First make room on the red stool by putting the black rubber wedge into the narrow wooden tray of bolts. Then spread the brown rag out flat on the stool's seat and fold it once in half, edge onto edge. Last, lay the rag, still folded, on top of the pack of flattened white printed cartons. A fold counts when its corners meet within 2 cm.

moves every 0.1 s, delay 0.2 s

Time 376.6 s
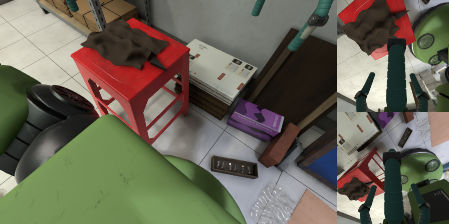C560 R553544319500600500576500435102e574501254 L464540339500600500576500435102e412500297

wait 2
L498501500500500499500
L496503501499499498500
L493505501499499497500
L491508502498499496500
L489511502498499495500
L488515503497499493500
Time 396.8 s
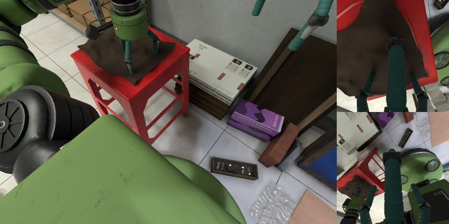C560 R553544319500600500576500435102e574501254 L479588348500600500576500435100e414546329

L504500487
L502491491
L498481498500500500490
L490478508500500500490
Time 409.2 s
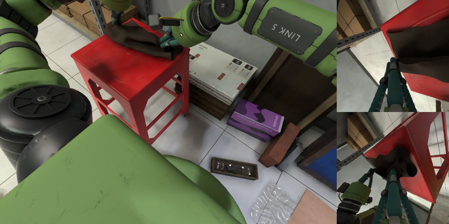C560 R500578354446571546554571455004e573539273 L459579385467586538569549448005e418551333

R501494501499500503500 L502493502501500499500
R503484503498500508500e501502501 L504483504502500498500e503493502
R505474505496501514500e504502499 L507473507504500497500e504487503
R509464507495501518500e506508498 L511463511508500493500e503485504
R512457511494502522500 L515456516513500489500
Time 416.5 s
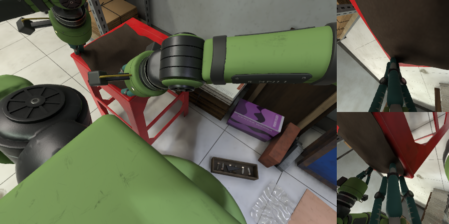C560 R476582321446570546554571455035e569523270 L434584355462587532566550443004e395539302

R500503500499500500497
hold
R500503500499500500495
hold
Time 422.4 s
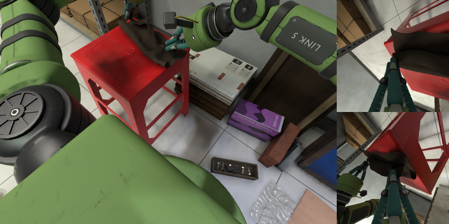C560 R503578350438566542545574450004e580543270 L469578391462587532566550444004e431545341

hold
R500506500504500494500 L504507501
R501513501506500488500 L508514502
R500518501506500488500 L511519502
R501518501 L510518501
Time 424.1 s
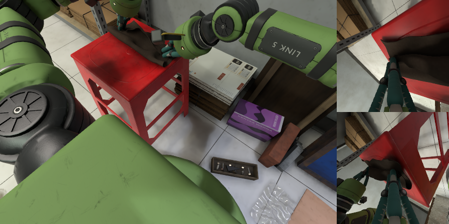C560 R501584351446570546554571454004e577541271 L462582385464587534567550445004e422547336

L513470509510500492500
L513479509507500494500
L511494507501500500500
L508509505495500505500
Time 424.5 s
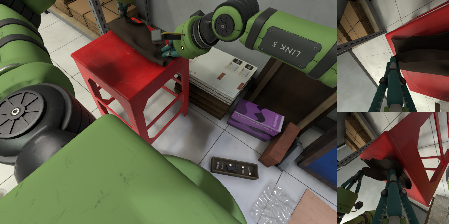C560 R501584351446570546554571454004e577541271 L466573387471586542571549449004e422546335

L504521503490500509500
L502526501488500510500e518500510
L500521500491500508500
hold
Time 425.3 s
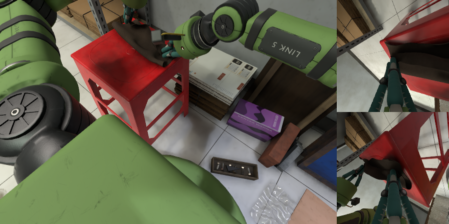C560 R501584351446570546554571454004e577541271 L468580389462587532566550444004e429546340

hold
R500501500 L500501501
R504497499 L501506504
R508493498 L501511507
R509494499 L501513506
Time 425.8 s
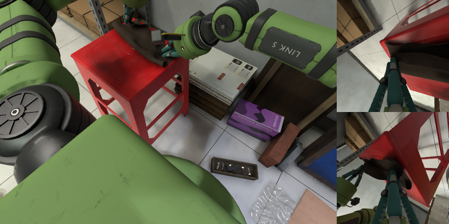C560 R501584351446570546554571454004e577541271 L468580389462587532566550444004e429546340

R506497499500500500528 L500510504500500500528
R500498501 L498503503
R497496502 L496498504
R497494503 L495495504
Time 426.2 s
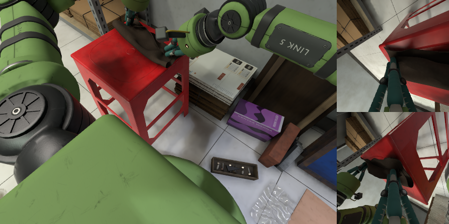C560 R503582350446571546554571454017e578541270 L468583390462587532566550444016e429547340

R498492501 L497493502
R499484500 L498484500
R498476498501500500494 L498476497501500500494e500489499
R496477495503500497500 L498478493503500498500e492490495
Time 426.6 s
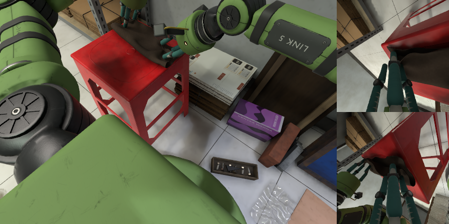C560 R502580351446571546554571454032e577539271 L467581391462587532566549444033e429546340

R494487491506500495482 L497488488506500495478e483494490
R493506489506500494500 L496507486506500495500
R493522489505500496500 L495522486505500496500
R495527492 L497527490
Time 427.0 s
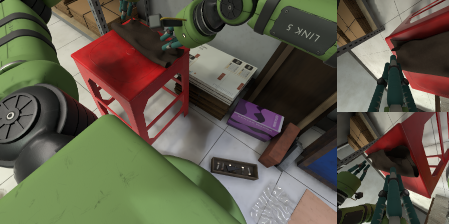C560 R501575349449571549557571457010e577534270 L466576388465587536568550446010e425544338

R497525495501500499503 L498524494501500499503
R500516499 L500516499
R501508501500500500513 L501508502500500500513
R502501504 L501503504499500500500
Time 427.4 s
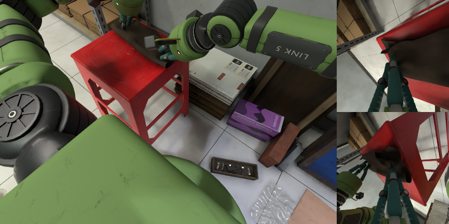C560 R499583347451570551558570459013e578535270 L465583386467586538569550448013e422546335

R502499506498500501521 L501502506497500501522
R503497509497500502500 L502501509497500501500
R503498510496499502527 L502500512496500502525
R503498513 L503500513497500502500
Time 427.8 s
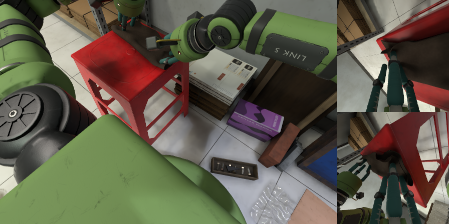C560 R500582349450570550557571458044e578537270 L466583388466586537569550447042e423546337

R503498514498500501524 L502500514497500502523
R502499514498500501500 L502501514
R502499513499500501508 L501502514499500501508
R501499510499500501500 L501501511
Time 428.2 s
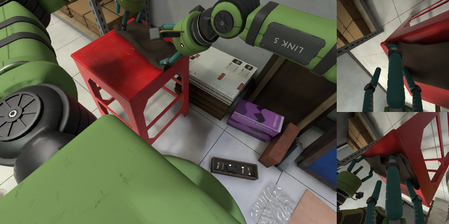C560 R501581352448571548556571457078e576539272 L467583392465587534568549445077e427546339

R500497507 L501498507500500501500
R500489503 L500490504
R500479501 L500480502
R500468500 L500469501
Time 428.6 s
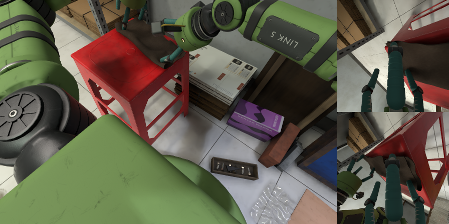C560 R501581355448571547555571456080e574540272 L467583394464587534567549445080e428545339

R500463500 L500464500
R500471500 L500471500
hold
hold
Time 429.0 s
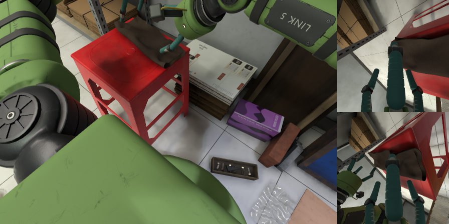C560 R501570355448571548555571456080e573535272 L467572395464587534567550445080e430543340

hold
hold
R508493495 L508500491499494497497e502493500
R518486488e519488489 L515501482498488494500e504486500
R530476479 L522501473498483491497e505483500
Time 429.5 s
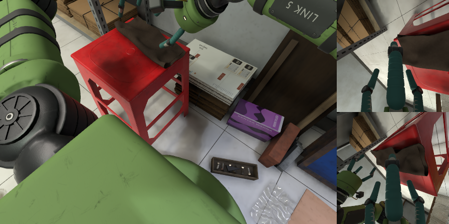C560 R501569355448571547555571456080e573535272 L467571394464587534567550445080e431542340

R538471473 L524501469498480490494e506483500
R543468469 L525501468497479489500e506485500
R545467468 L525501467497479489497e506490501
R546468467498500497500 L525501467497479489500e506491501
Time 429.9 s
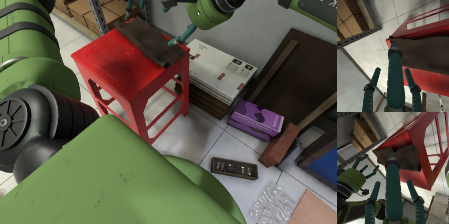C560 R509563350448571548555571456080e581531267 L472571388466590527578543455071e432538340

R546470467495500493506 L525501467497479489497e505490500
R546473467492501489500 L526502467497479489500e504491500
R547475467489501485509 L526501468497479488500
R547477467487501483500 L526501467496479488500
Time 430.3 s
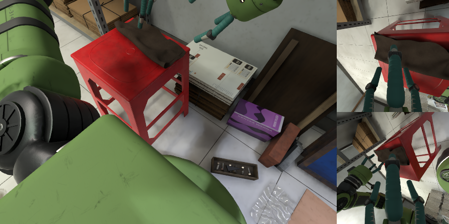C560 R525551338451574546558568454085e593523255 L482572376473595517592531477065e434534341

R548478467486501481504 L526501468496478488494
R548479466485502481500 L526501468496478489500
R548479466486502481504 L527501468497479489500
R548479466486502481500 L527501468497479489500
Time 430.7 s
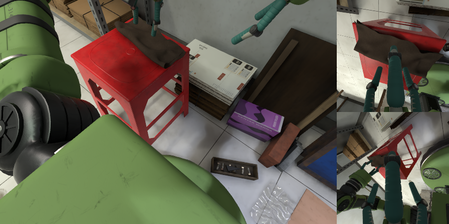C560 R540544328466586537567550446094e594515249 L490572366482598508598518498059e435533341

R546479467486502481500 L526501468497479489495
R541481472488502484500 L524501470497480490500
R532485477490501487500 L521501474497483491500
R521491485493501491500 L515501482498488493500e500498499
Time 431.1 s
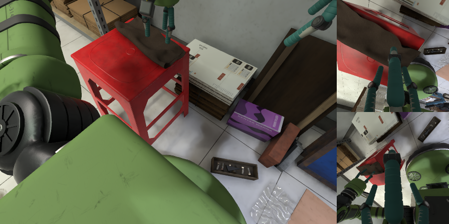C560 R554538317485596524574527438098e592508245 L498572355493600502598506521054e436533341

L508500490e498497498
Re496495499
hold
L500500500
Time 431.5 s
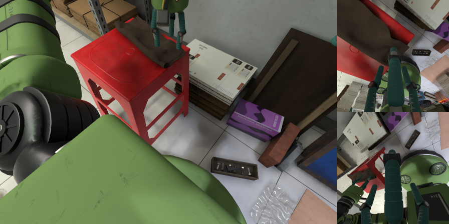C560 R561535312494598517575516436098e591506244 L503572350499600500594501533054e436533341

hold
hold
L502510499
L504520498
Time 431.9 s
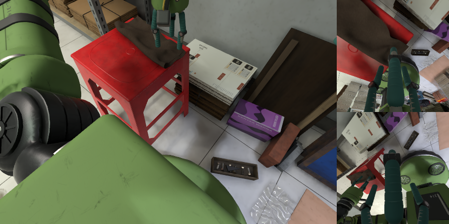C560 R561534312495598516575515436098e591505244 L503572350500600500594500534054e435532341

L504527497
L503528498
L501527499
L501524500
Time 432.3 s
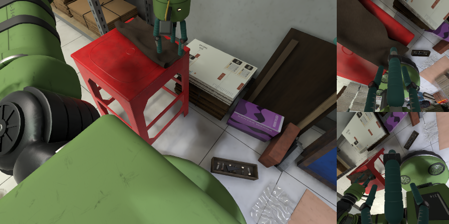C560 R561534312495598516575515436098e591505244 L504578349500600500594500534054e436534341

L500517500
L499510501500500500490
L498504501500500500490
L497504502499500500490
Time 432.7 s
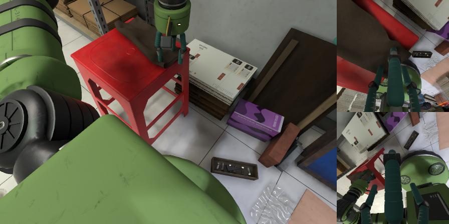C560 R561534312495598516575515436098e591505244 L504585349500600500594500534054e435536341

L496504502499500501490
L495504503499500501490
L496504502499500501490
L495505503499500500490
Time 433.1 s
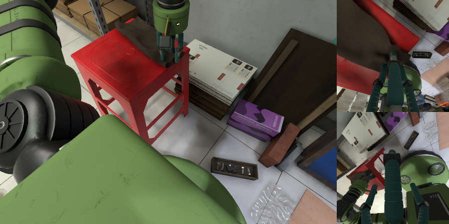C560 R561534312495598517575515436098e591505244 L503585350500600501594499533034e434537341

L496505502498500500490
L496506503499500501490
L497506502499500501492
L497506501499500501493
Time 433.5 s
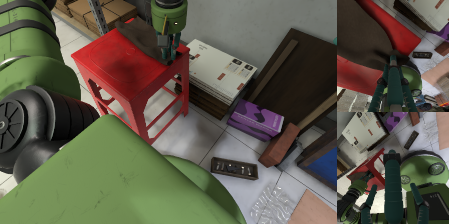C560 R561534312495598517575515436098e591505244 L503585351501600501594499533015e433537341

L498505500
hold
hold
hold
hold
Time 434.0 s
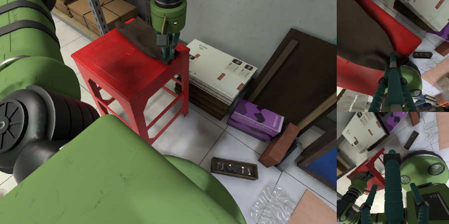C560 R561534312495598517575515436098e591505244 L502585351501600500594499533009e433537341

L496492501
L494479503
L492464506
L491453509
L487448514501500499500
L483445519503500499500e498483495
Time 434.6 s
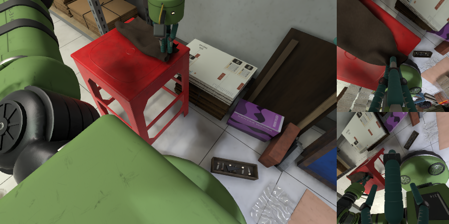C560 R561534312495598516575515436098e591505244 L500576352500600500594500533009e433535340

L479443523504500498500
L477442526505500498500
L476442528505500498500e499479493
L476442531506500498500e500471490
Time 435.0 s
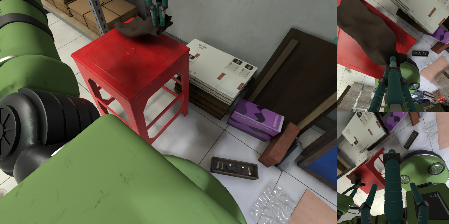C560 R561534312495598516575515436098e591505244 L494558359502600503594497533008e432530339

L480444536507500498500e504466489
L485447542508499497500e509465489
L491453548510499496500e516466492
L495458552510499496500e521470494
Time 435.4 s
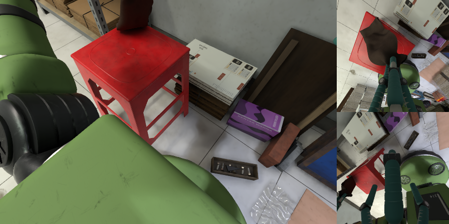C560 R561534312495598516575515436098e591505244 L488541370505599509594492533008e433521336

L498465547510500496500
L499473539508500497500
L500484525506500498500
hold
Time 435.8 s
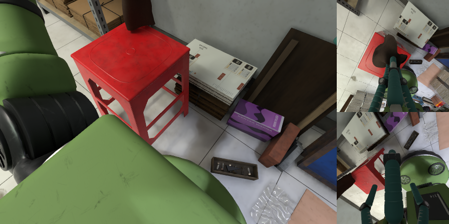C560 R561534312495598516575515436098e591505244 L486528385510598518593484532008e440513334

L501498506
hold
hold
hold
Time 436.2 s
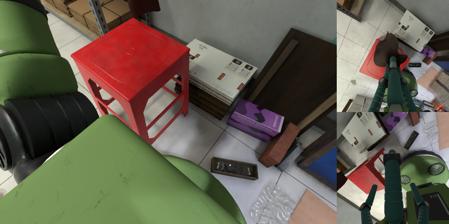C560 R561534312495598516575515436098e591505244 L487526388511597521593483532008e442511334

hold
hold
hold
hold
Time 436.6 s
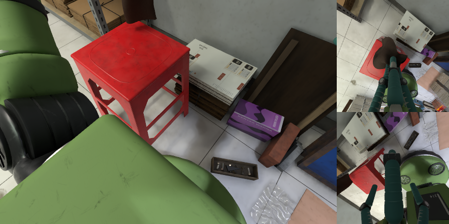C560 R561534312495598516575515436098e591505244 L487526388511597521593483532008e442511334

hold
L510504510503500499500
L520508522506500498500
L533514536510499496500
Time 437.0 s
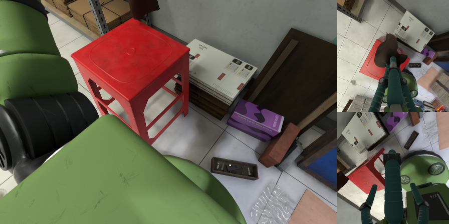C560 R561534312495598516575515436098e591505244 L487526388511597521593483532008e442511334

L541518545513499494500
L544524549515499493500e520509510
L545530550516499493500e518512510
L540540545513499494500
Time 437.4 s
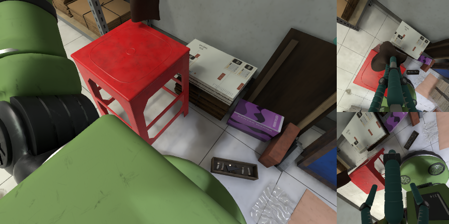C560 R561534312495598516575515436098e591505244 L497531399515594531592476530008e447513337

L534549538509500495500
L525559529505500496500
L518566521502501497500
L512570515500501497500
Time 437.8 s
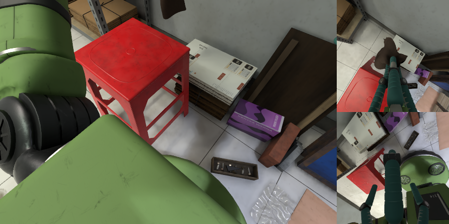C560 R561534312495598516575515436098e591505244 L509543413520588542590467527008e453517340

L508572512e495527509
L507573510499500498500
L506573510499500499500
L507573509498500499500
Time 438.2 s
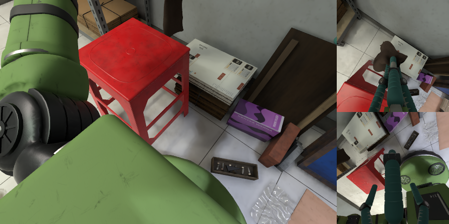C560 R561534312495598516575515436098e591505244 L514568418522588543590464527008e453528344

L507572509498501499500
L510570506498501498500e512528507
L515565500e514524506
L525550488
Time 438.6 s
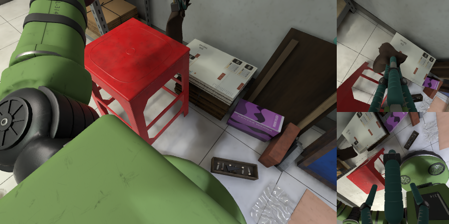C560 R561534312495598516575515436098e591505244 L516591421523588540589464527008e455538347

L535533476
L543520467
L545515464500500500500
L545519463498500500500e523500500
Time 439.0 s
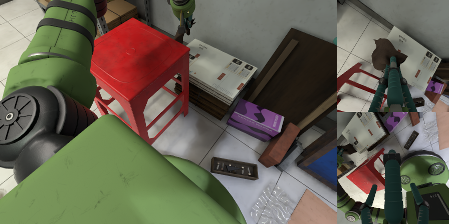C560 R561534312495598516575515436098e591505244 L526605416525588540589463527008e460542348

L544523464496500500500e528503500
L542529466494501500500e533508500
L539534468493501501500e535514499
L537538469492501501500e535516497
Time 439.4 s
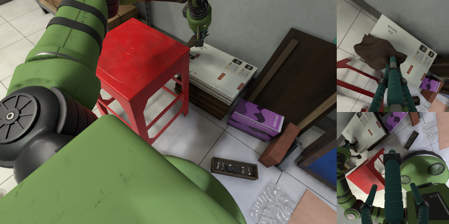C560 R561534312495598516575515436098e591505244 L538610406524589538589464528008e465542348

L536539469492501501500
L537539469
L536540470
L536541471
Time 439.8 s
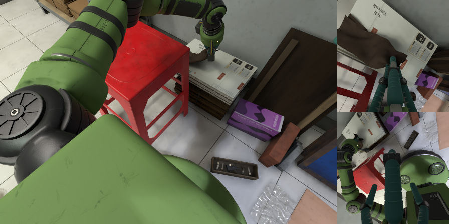C560 R561534312495598516575515436098e591504244 L551624394523593529590468530008e479548347

L535540472
L532536475
L528530479
L525522485
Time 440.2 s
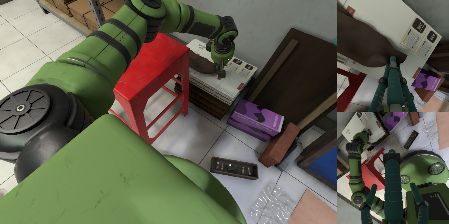C560 R561535312495598516575515436098e591505244 L563637385523593528590468530008e490556343

L522516489
L516510494
hold
L503504498
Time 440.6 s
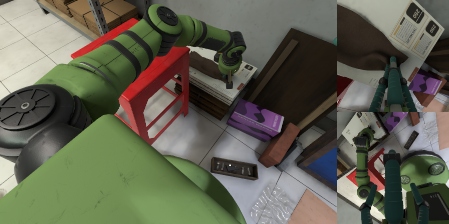C560 R561535312495598516575515436098e591505244 L570642381524593529590468530008e498561339

hold
hold
hold
L500502499499500500512
L500500499499500500532
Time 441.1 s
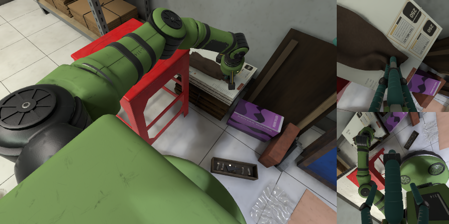C560 R561535312495598517575515436098e591505244 L571642381524593529590468530008e499561339

L500499499
L498499499500500500534
Le499495502
L498497499
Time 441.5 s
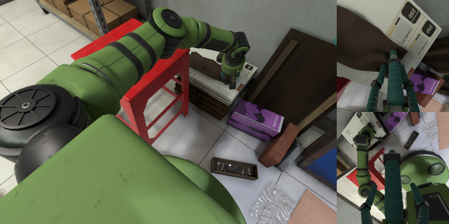C560 R561535312495598516575515436098e591505244 L571641381524593529590468530051e499561339

L497486498
L495472495499500500503
L491457492
L488446487500500500513
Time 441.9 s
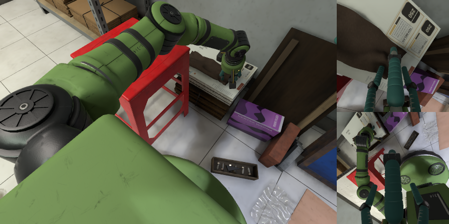C560 R561534312495598516575515436098e590505244 L570638380524593529590468530059e497557340

L484441482e470454511
L481440478500500500515
L479442476
L478445475499500501508
